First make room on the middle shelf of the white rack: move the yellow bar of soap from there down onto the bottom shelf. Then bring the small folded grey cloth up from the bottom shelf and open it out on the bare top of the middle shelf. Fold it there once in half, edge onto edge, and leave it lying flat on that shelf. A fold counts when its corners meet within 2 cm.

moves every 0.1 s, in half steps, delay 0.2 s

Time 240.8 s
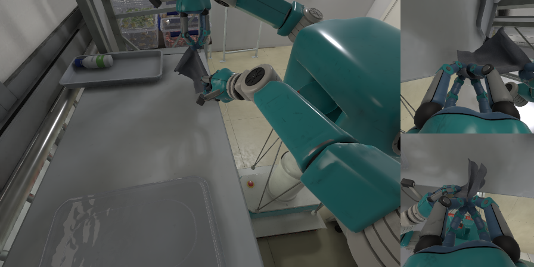C550 R499556374505598480565512575002t500491621i507500620m500507620r496500619e524539442 L505580362452550572422438491003t500509623i510500623m500493623r492500623e551540256

R508502493501526497500 L505490484486508496500t500490495m500516491r516500491e521454506
R508500493503528495500 L504488482485506494500t500489494i485500491e521460506
R510502492503528495500 L504488482485508494500e516474503
R512502492503530495500 L504488482484508495500t500490495m500515491r515500491
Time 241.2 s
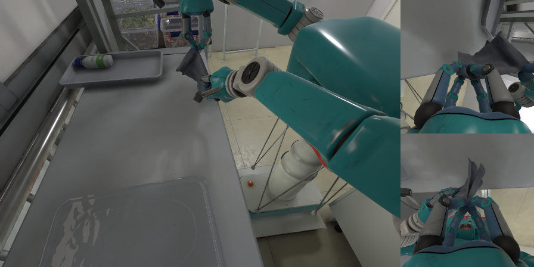C550 R500557373504598481579509561002t500491621i507500620m500507620r496500619e525537442 L506579358458559569419441501003t500509623i510500623m500493623r492500623e555530257

R512502492503532497500 L506488479484510495500t500491495i486500492m500514492r514500492
R511502490501532497500 L506486479483510493500i487500493
R511502490501534496500 L507486478483510493500i488500493m500513492r513500492
R512504492503534495500 L506486481481510494500t500492496i488500494m500512493r512500493
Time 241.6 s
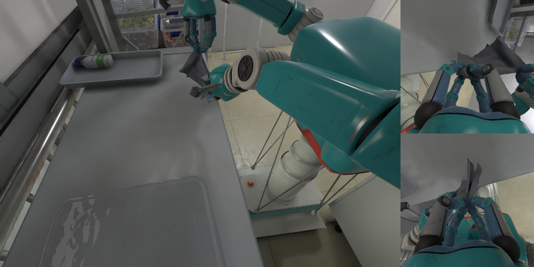C550 R502558371503598481591505541002t500491621i507500620m500507620r496500619e525537442 L507577354466569564417446514003t500509623i510500623m500493623r492500623e557529256

R511504490503534495500 L506486481481510494500i489500494
R511504490503536495500 L506486481481510494500
R511506490503536495500e503490497 L506486479481512494500m500511494r512500494
R511506490503534495500 L506484481483512493500t500493496r511500494
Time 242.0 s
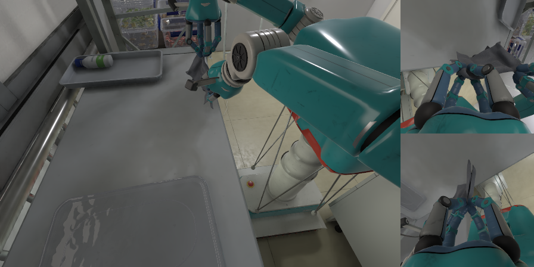C550 R504559369502598482598502519002t500491621i507500620m500507620r496500619e525536441 L508575349473578557416452526003t500509623i511500623m500493623r492500623e557529256

R511504490503534495500 L506484481483510493500
R511506488503536495500 L506486481481510494500i490500495
R511506488503534495500 L506486481481510494500
R511506488503532495500 L505486484483508493500
